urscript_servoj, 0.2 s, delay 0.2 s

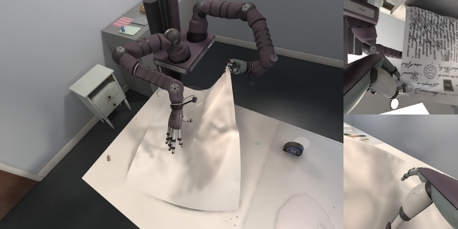R joints -61 -60 -95 126 -136 62 115, 409 -655 965, 31 -1 -95, 17 -98 7, 114, tips 18 -41 128, 21 115 139, 4 171 116, -18 161 111, -41 136 96. L joints -9 80 35 58 48 90 125, 466 -306 1137, -15 -83 54, 97 -2 24, 0, tips 13 -34 140, 16 -43 142, 7 -38 65, -9 -36 58, -23 -35 52. Torso joints 594. Camera 664 -994 1754, -40 42 -81, 83 54 -13
servoj([-1.0702, -1.0406, -1.6546, 2.2051, -2.3698, 1.0828, 2.0113]) # right
rq_move(0) # right
set_thumb([0.018, -0.041, 0.128]) # right
set_index([0.021, 0.115, 0.139]) # right
set_middle([0.004, 0.171, 0.116]) # right
set_ring([-0.018, 0.161, 0.111]) # right
set_little([-0.041, 0.136, 0.096]) # right
servoj([-0.1575, 1.3979, 0.6163, 1.0176, 0.8429, 1.5743, 2.1880]) # left
rq_move(255) # left
set_thumb([0.013, -0.034, 0.140]) # left
set_index([0.016, -0.043, 0.142]) # left
set_middle([0.007, -0.038, 0.065]) # left
set_ring([-0.009, -0.036, 0.058]) # left
set_little([-0.023, -0.035, 0.052]) # left
set_torso([0.594])

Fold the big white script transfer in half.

servoj([-1.1607, -1.0624, -1.7080, 2.1137, -2.3684, 1.0440, 1.9617]) # right
set_thumb([0.018, -0.043, 0.127]) # right
set_little([-0.042, 0.139, 0.092]) # right
set_thumb([0.015, -0.044, 0.137]) # left
set_index([0.017, -0.033, 0.137]) # left
set_little([-0.023, -0.035, 0.053]) # left
